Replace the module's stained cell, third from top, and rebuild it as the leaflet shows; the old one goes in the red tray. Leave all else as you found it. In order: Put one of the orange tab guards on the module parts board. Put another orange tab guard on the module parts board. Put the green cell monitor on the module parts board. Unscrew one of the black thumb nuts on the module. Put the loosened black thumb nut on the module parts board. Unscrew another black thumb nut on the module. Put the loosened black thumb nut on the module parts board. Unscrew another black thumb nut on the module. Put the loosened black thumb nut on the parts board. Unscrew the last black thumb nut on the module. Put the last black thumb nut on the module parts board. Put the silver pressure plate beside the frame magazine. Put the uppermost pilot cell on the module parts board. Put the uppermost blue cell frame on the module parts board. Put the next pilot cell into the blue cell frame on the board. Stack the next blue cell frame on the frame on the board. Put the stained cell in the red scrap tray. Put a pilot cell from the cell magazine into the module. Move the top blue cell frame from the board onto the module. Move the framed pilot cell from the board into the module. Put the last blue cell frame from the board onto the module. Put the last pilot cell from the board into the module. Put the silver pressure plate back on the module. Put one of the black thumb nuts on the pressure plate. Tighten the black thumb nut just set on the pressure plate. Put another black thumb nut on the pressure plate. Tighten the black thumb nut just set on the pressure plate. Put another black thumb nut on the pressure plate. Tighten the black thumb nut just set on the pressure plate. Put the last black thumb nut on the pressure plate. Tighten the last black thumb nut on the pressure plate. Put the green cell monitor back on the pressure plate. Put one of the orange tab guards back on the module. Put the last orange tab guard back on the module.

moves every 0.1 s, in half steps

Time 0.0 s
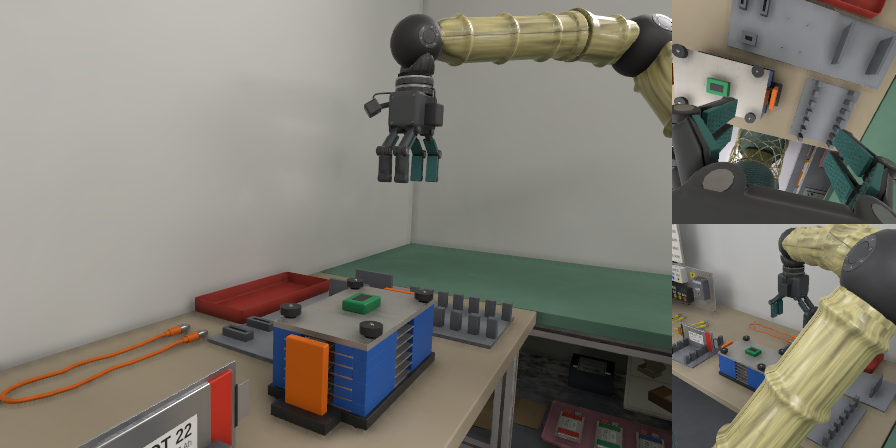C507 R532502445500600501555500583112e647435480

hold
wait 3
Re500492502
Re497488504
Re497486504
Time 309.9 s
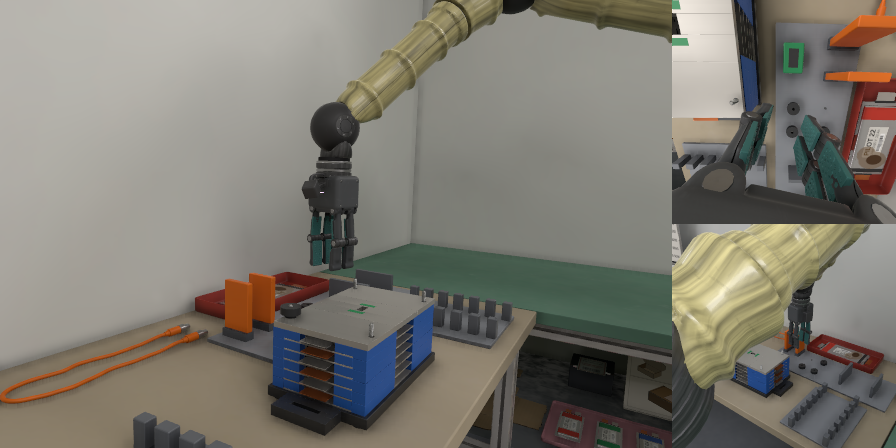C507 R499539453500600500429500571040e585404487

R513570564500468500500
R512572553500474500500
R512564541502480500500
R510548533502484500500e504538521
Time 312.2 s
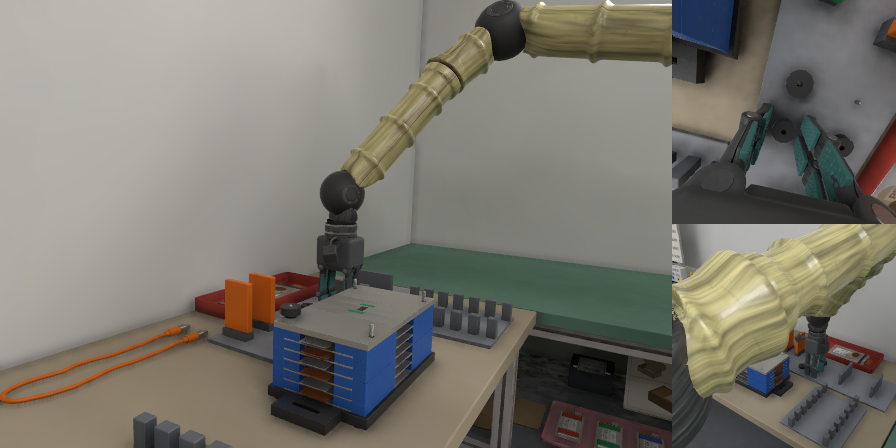C507 R502567467499600500415500553040e584425495

R500498500500500500481
hold
hold
hold
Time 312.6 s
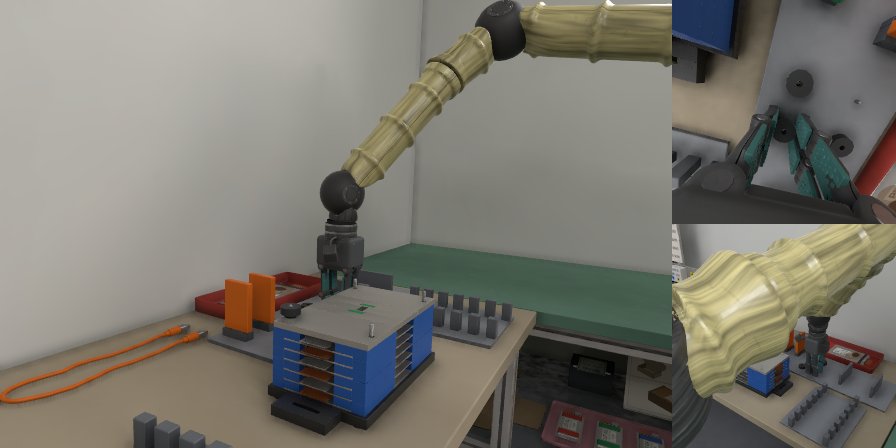C507 R502566467499600500415500553024e584425495

hold
R500500498500500500496
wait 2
R500498500
hold
R500494500
R500484500
R503468495500496500500
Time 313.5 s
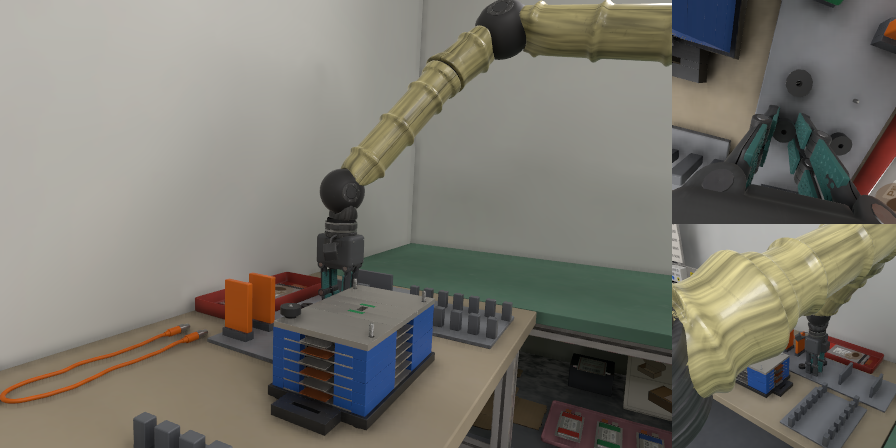C507 R502566467500600500415500553024e584424496

R507448487500492500500e517466508
R515430478500486500500e523452509
R523418468500478498500e527446510
R528412461500470498500
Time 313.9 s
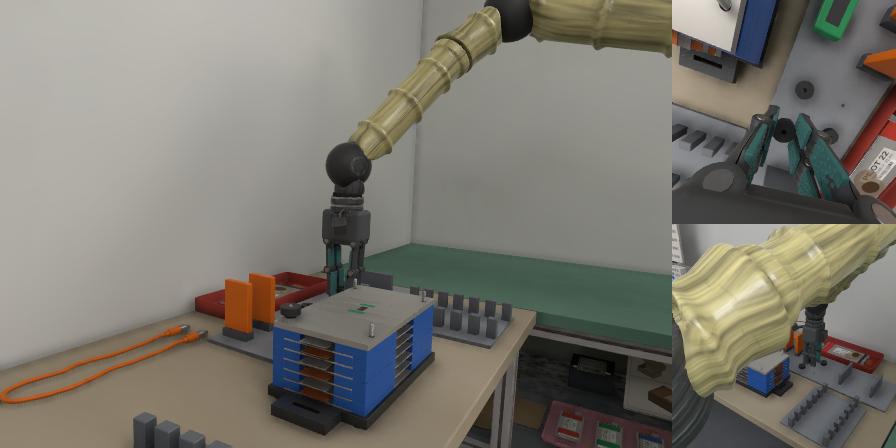C507 R505551462499600500410499543024e589414497

R530414455500466498500
R535424448500462498500
R541440441498458498500e524462505
R546458434498450500500e519474506
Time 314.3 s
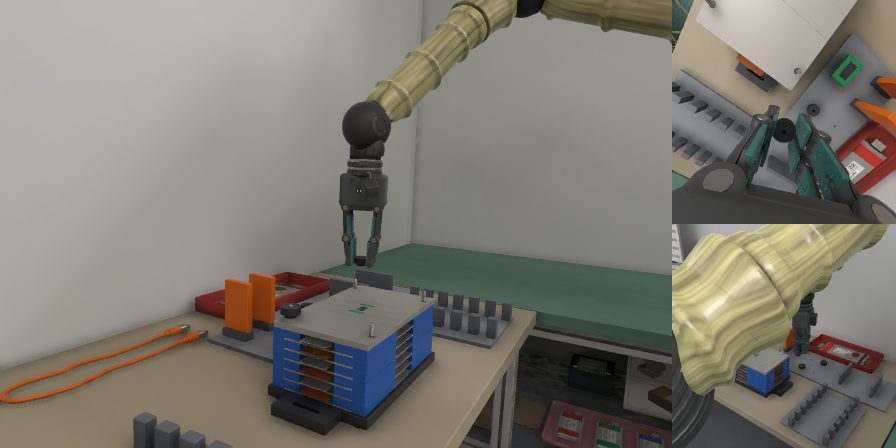C507 R512536453499600501402499520024e595402498

R552478427498444500500e509482498
R555492421500442498500e498490491
R555502419500440498500
R550506425498444500500
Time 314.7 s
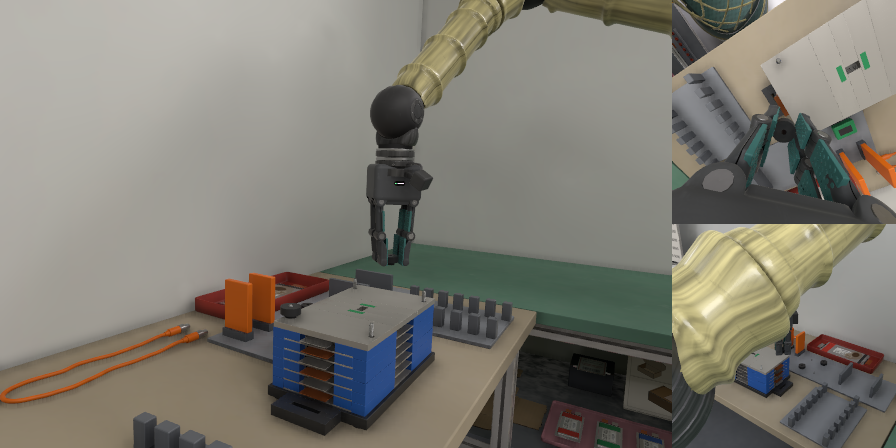C507 R523532437499600501403500478024e595398496

R546510436498452500500
R537510448500460500500
R529510459500470500500e489506492
R521508469498478500500e491510494
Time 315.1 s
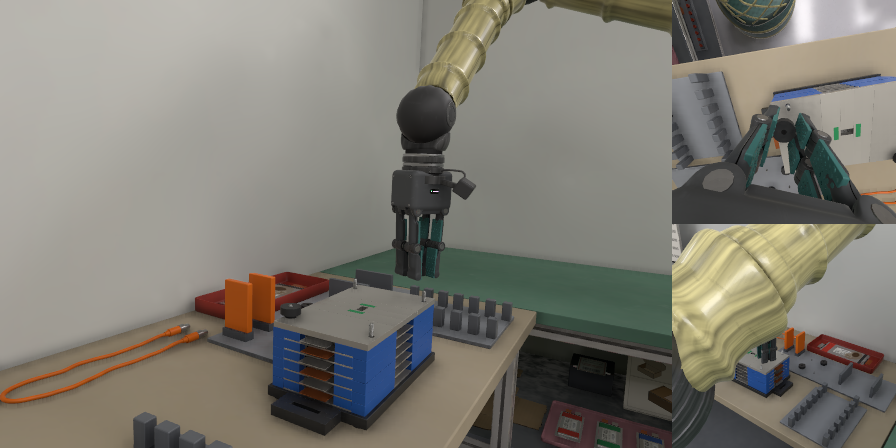C507 R533534424499600501416499446024e593398493

R514506480498486498500e495504497
R508502489500492500500e496504497
R503502495e498502500
R500500498500500500500
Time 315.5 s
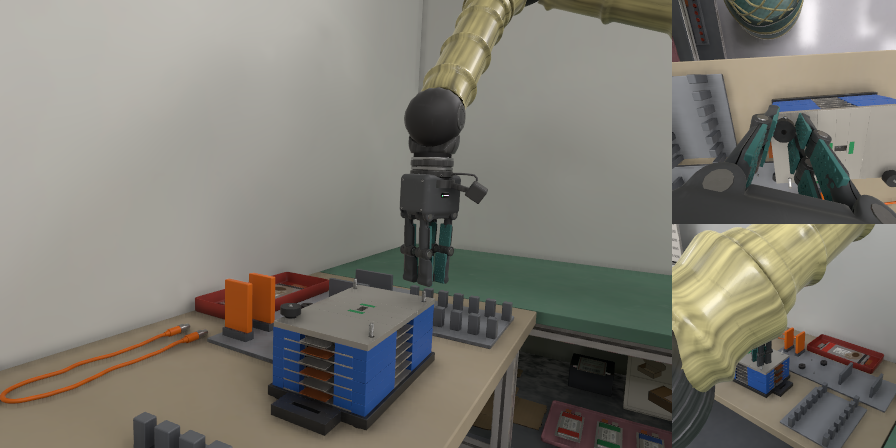C507 R535535420499600500422500438024e592399492

hold
hold
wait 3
R496504499
R496510497
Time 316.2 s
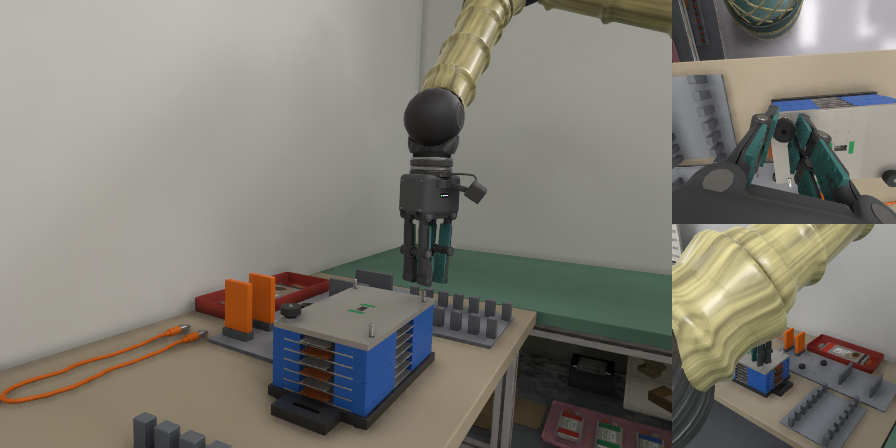C507 R535535420500600500421500438024e591399492

R498516498
R498516498
R500514500
R502510500
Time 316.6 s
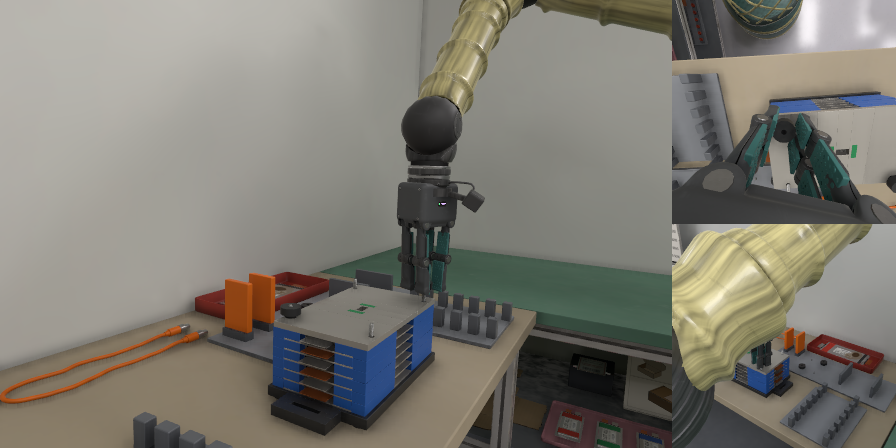C507 R534538420500600500421500438024e590400491

hold
R502510500500500498500
hold
hold
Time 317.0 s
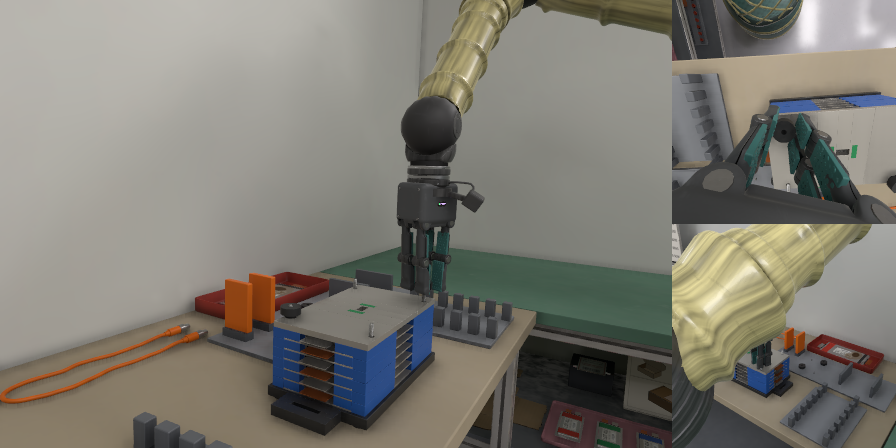C507 R534538420500600500421500438024e589400491

R504506503
hold
R504504503
hold
hold
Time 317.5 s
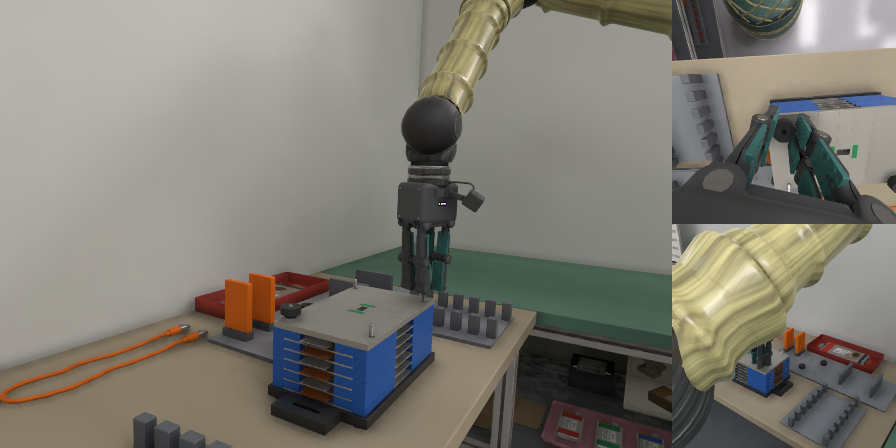C507 R535538420500600500421500438024e590400491

hold
R502504498
hold
hold
hold
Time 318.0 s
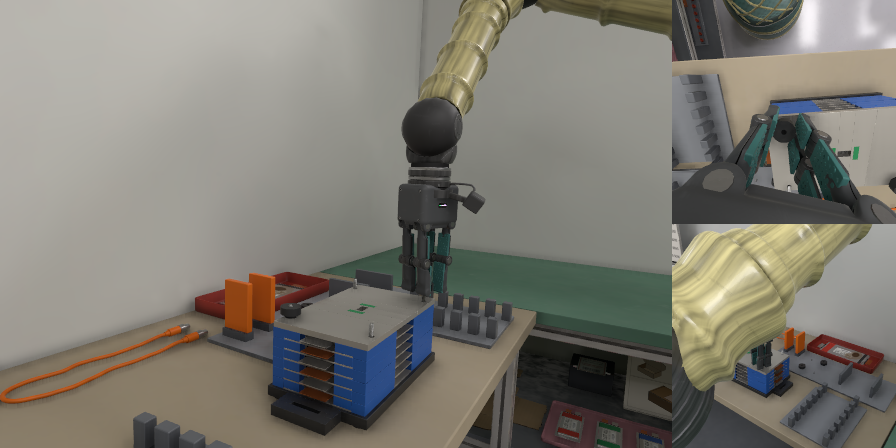C507 R535539420500600500421500438024e589400491

R500500498
hold
R500500498
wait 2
R500504498
R500510500
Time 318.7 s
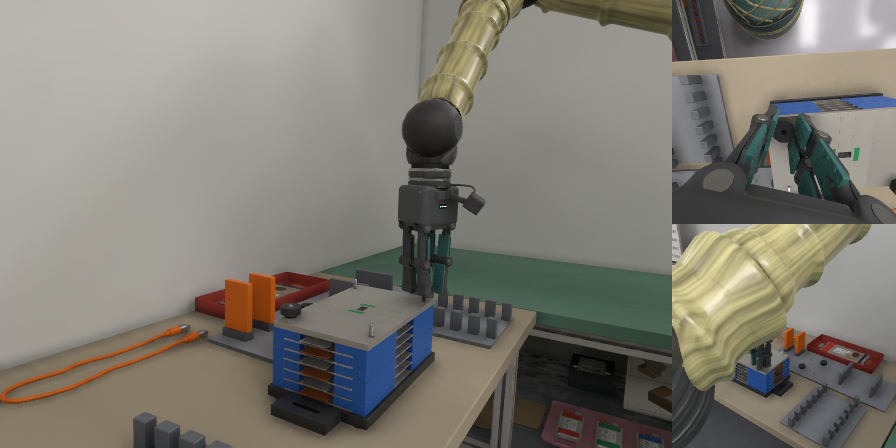C507 R535539420500600500421500438024e589401490

R498512500
R498510500500508500500
R500504498500544500500e488466461
R500500498500582500500
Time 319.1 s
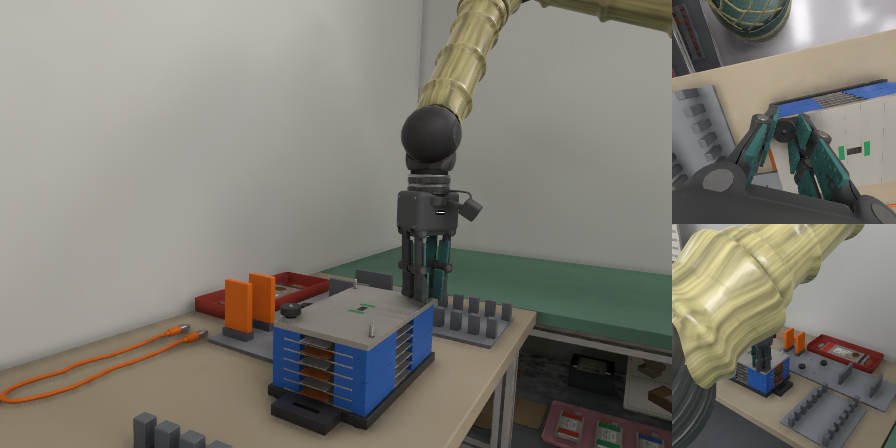C507 R535541420500600499414500450024e587399487

R498498498502602500500
R498498500502604500500e490462451
R498498500502606500500e490464451
R498498500502606500500
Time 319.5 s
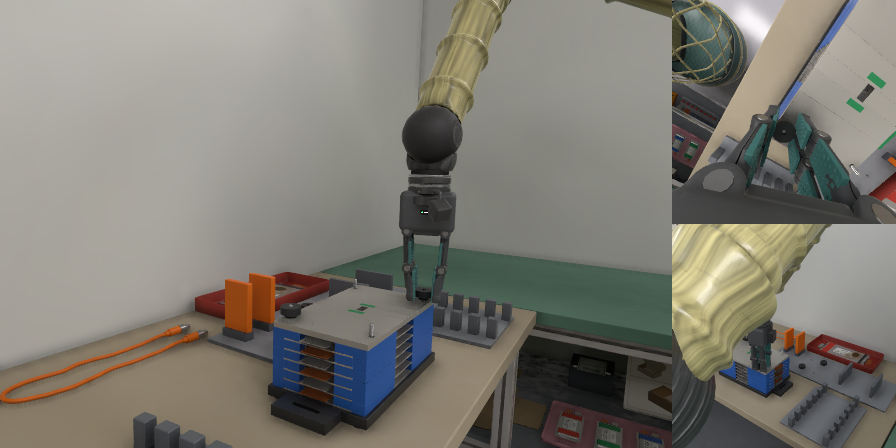C507 R535541420500600499406500535024e585390477

R498496500502574500500
hold
hold
R498496500500500500500
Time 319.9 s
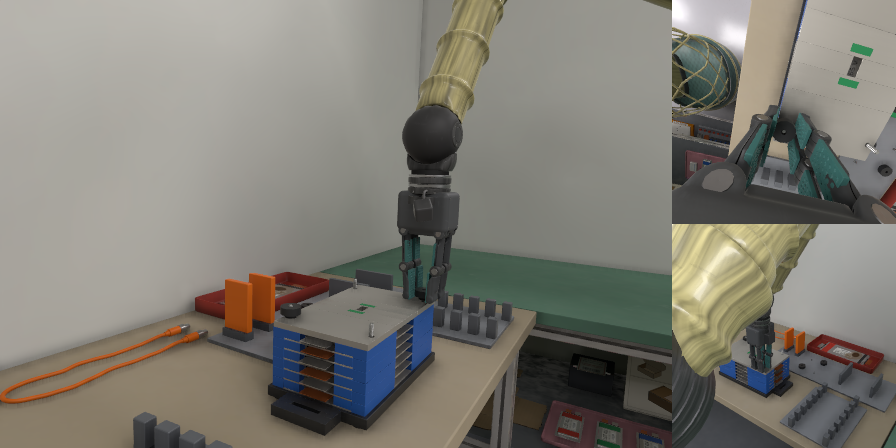C507 R535542420500600500416500555024e584387471

hold
R500500498
hold
hold
hold
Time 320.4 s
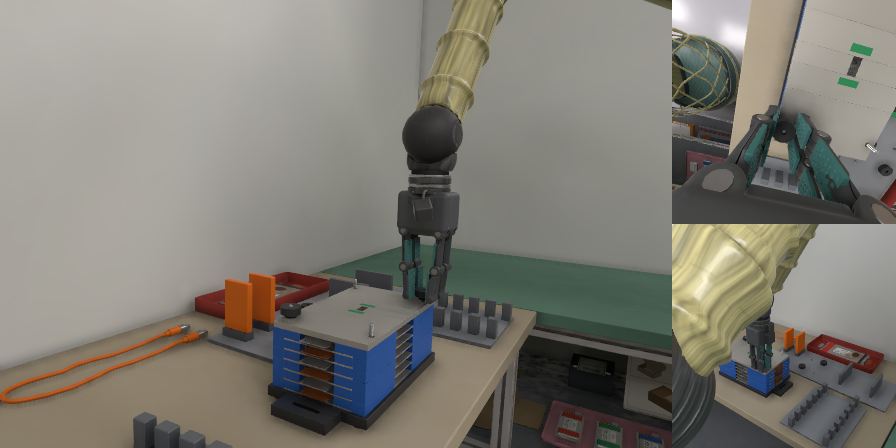C507 R535542420500600500417500555024e584387471

R500500498500500500510
hold
hold
R500498500
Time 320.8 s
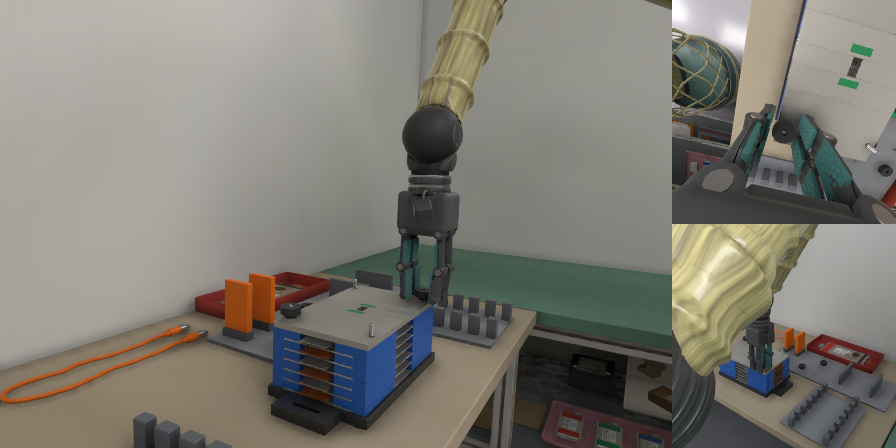C507 R535542420500600500417500555034e584387471

hold
R510498510
R526498524
R521496527
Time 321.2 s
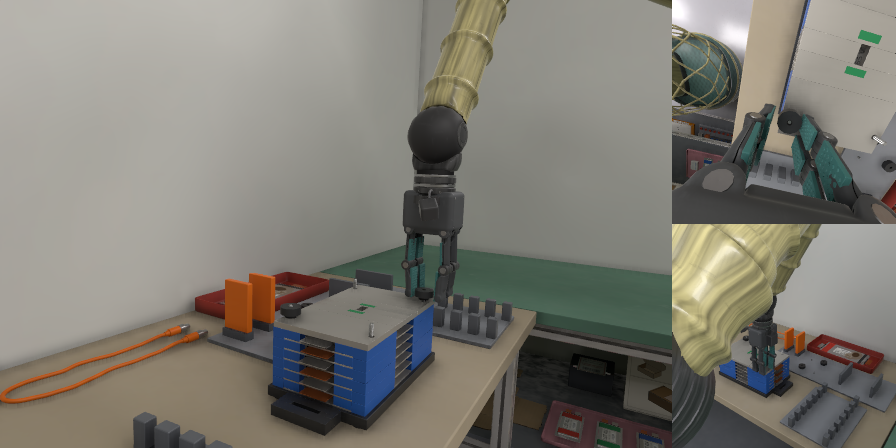C507 R538541422500600500417500555034e586385473

R500498522
R481500502
R473502474
R466500458e477512473
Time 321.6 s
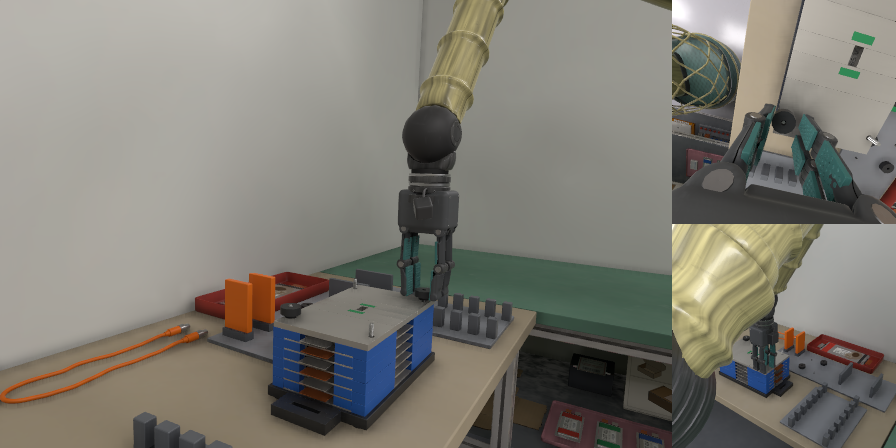C507 R535541421501600499416501555035e585387473

R464500456e475512470
R481500463e483506474
R500500478
R519500498
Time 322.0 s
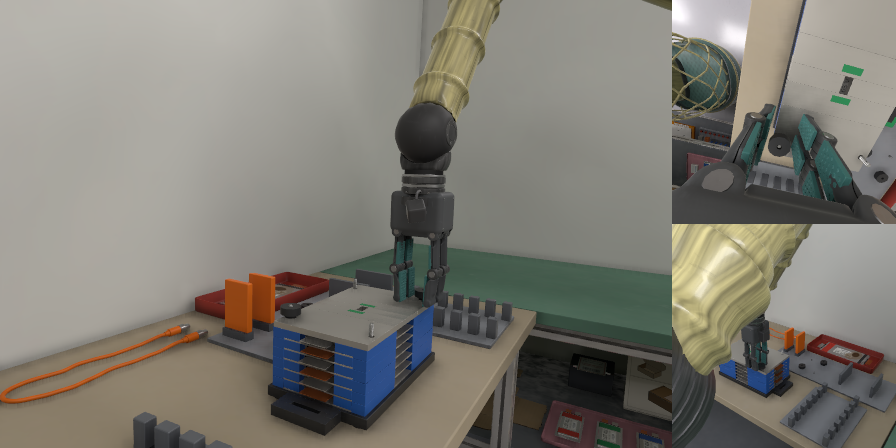C507 R533541415500600500417500555034e582388468

R528498522
R531498537
R534498544
R519500537e518498530
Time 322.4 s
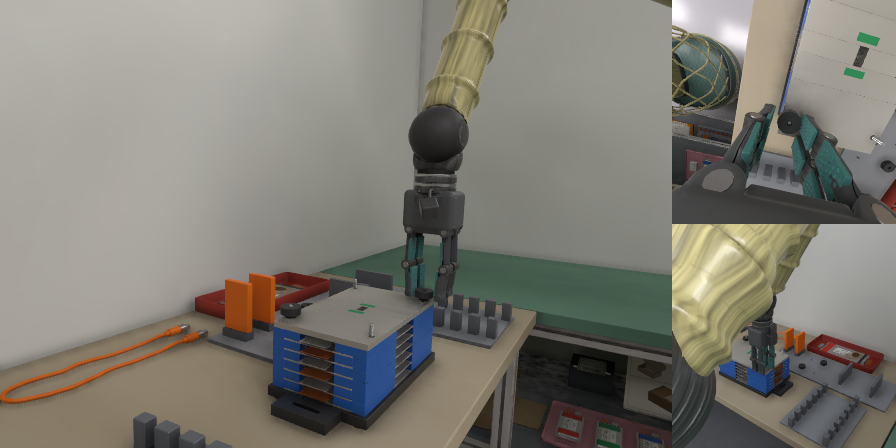C507 R538541423499600499417500555034e586385472

R499500524e509508524
R482500500e495512505
R473500474e483512484
R467500461e477512473
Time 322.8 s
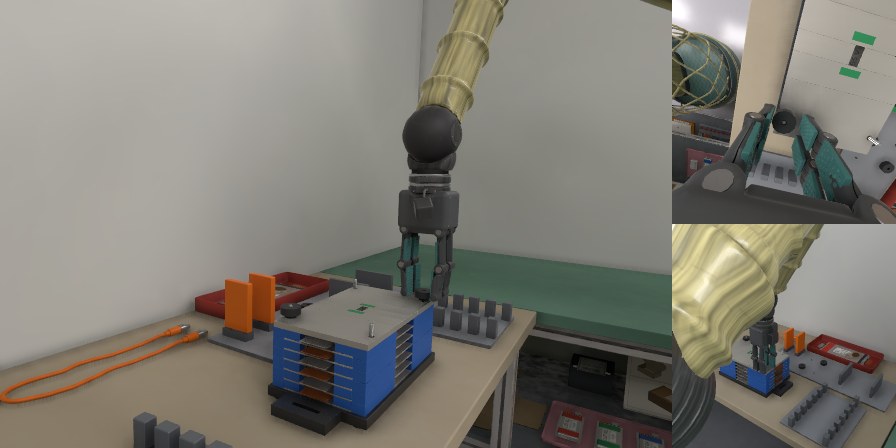C507 R535541421501600499416501555035e585387474

R464500456e476510469
R479500463e482504470
R499500475e491494476
R519500498e503490495
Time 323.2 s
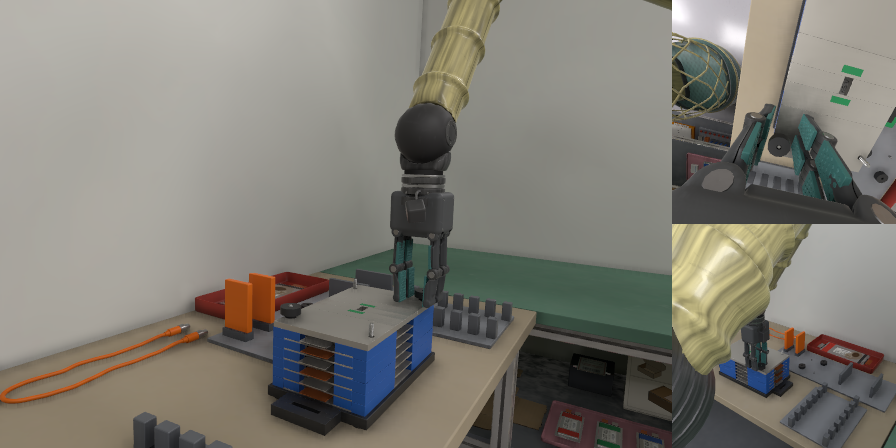C507 R532541415500600500417501555034e582388468

R528498522e514488513
R531498539e521490525
R536500544e523490529
R519498535e517496526
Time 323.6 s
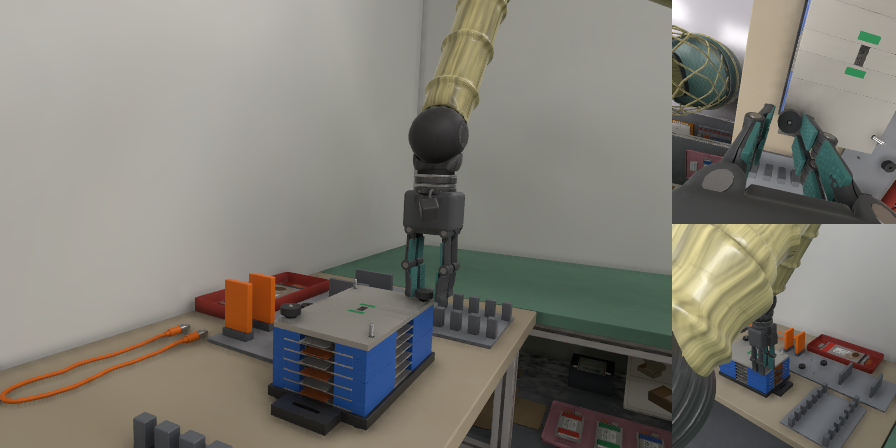C507 R538541422499600499417500555035e586385472

R500500522e508506520
R481500502e497512505
R472500476e483512484
R467500461e477510471
